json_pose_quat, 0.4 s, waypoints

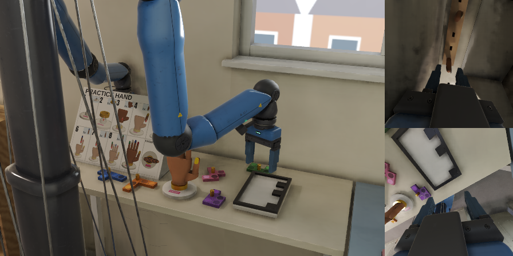R 390 -341 179, 0 0 -100, -21 -98 0, 74. L 585 367 99, 1 -7 -100, -99 -17 0, 38. Base. Camera -655 -769 741, 78 50 -37, 54 -84 0
{"right": {"position": [0.390, -0.341, 0.179], "rotation": [0.001, 0.994, -0.105, -0.001], "gripper": 0.074}, "left": {"position": [0.585, 0.367, 0.099], "rotation": [0.024, 0.765, -0.643, 0.026], "gripper": 0.038}, "base": [0.000, 0.000, 0.000]}

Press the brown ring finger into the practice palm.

{"left": {"position": [0.586, 0.368, 0.061], "rotation": [0.024, 0.768, -0.640, 0.029]}}
